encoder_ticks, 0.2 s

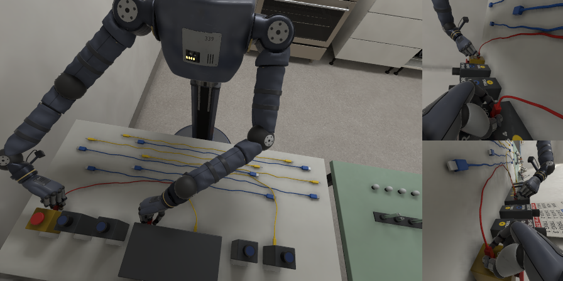R joints 43 42 -27 33 105 -72 -149, 625 -451 41, 64 7 -77, -10 99 0, 6, tips 18 33 124, 16 64 126, 7 45 63, -10 43 56, -22 42 51. L joints 46 8 -61 68 51 -39 -64, 627 -89 67, 62 -6 -78, 9 100 0, 6, tips 19 -34 123, 17 -64 126, 7 -45 63, -11 -43 56, -22 -42 51. Torso joints 816. Base. Camera 697 85 850, -49 -1 -87, -14 99 7
2533,2521,1744,2419,3239,1231,349,6,18,33,124,16,64,126,7,45,63,-10,43,56,-22,42,51,2571,2135,1356,2827,2623,1607,1325,6,19,-34,123,17,-64,126,7,-45,63,-11,-43,56,-22,-42,51,816,0,0,2048

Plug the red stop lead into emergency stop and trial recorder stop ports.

2532,2521,1745,2421,3240,1231,350,11,16,28,124,15,66,125,7,44,70,-10,42,60,-22,40,55,2571,2134,1355,2825,2622,1607,1325,7,19,-32,123,17,-64,126,7,-44,63,-10,-43,56,-22,-41,51,816,0,0,2048
